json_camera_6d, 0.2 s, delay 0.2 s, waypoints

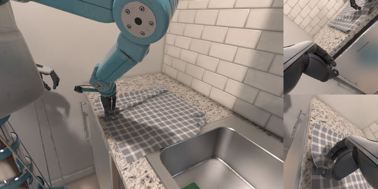R -141 69 665, -5 89 45, 8 -45 89, 37, tips 15 21 124, 21 73 125, 5 73 125. L -469 -38 791, 12 85 52, -90 31 -30, 10, tips 15 -34 124, 21 -59 125, 4 -60 125. Camera 1324, 5 -89 -46
{"right": {"position": [-0.141, 0.069, 0.665], "rotation": [-0.996, -0.081, 0.047, 0.079, -0.450, 0.890], "gripper": 0.037, "thumb": [0.015, 0.021, 0.124], "index": [0.021, 0.073, 0.125], "middle": [0.005, 0.073, 0.125]}, "left": {"position": [-0.469, -0.038, 0.791], "rotation": [0.413, 0.431, -0.802, -0.903, 0.307, -0.300], "gripper": 0.010, "thumb": [0.015, -0.034, 0.124], "index": [0.021, -0.059, 0.125], "middle": [0.004, -0.060, 0.125]}}

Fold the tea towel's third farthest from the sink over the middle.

{"right": {"position": [-0.112, 0.022, 0.664], "rotation": [-0.996, -0.081, 0.047, 0.079, -0.451, 0.889], "gripper": 0.037, "thumb": [0.015, 0.020, 0.124], "index": [0.021, 0.073, 0.125], "middle": [0.005, 0.073, 0.125]}, "left": {"position": [-0.469, -0.038, 0.791], "rotation": [0.424, 0.429, -0.798, -0.899, 0.309, -0.311], "gripper": 0.010, "thumb": [0.015, -0.034, 0.124], "index": [0.021, -0.059, 0.125], "middle": [0.004, -0.060, 0.125]}}
